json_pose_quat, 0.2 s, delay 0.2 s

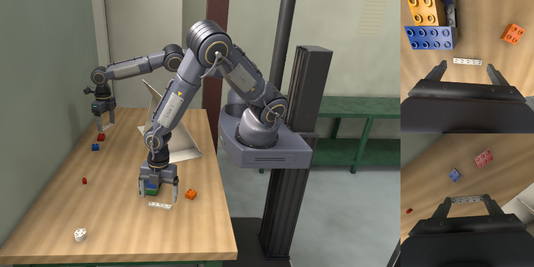R 683 -93 917, 0 0 -100, -38 -92 0, 79. L 416 318 843, 0 0 -100, -97 25 0, 97. Base. Camera 347 1070 1439, -7 -90 -43, -100 6 4
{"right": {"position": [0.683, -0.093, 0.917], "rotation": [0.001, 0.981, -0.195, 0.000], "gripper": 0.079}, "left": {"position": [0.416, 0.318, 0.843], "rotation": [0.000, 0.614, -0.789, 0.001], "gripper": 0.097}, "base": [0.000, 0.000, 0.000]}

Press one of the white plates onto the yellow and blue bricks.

{"right": {"gripper": 0.069}, "left": {"position": [0.415, 0.318, 0.818]}}
